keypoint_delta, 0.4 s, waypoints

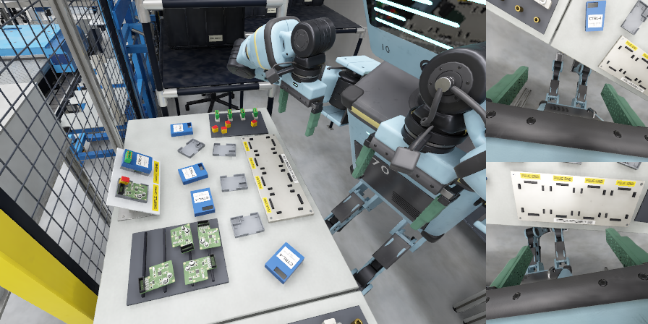R 155 389 565, 0 100 0, -49 0 87, 110. L 254 328 263, 0 100 0, -49 0 87, 110. Base. Camera 624, 2 70 71, 100 -3 0

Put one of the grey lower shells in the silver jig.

R500500501 L500500501501499500501499500 B504552499
